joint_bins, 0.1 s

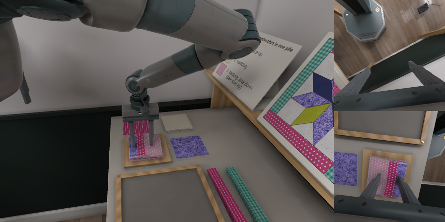R joints 69 45 -116 114 -124 61 -117, 441 -243 45, 0 0 -100, -31 95 0, 56. L joints 26 43 -34 128 55 -115 55, 443 277 193, 0 0 -100, 0 100 0, 128. Torso joints 857. Base. Camera -222 -438 598, 85 13 -51, 15 -99 1

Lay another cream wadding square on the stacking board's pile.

128 128 128 129 126 128 129 76 128 128 128 128 128 128 128 255 128 128 128 128
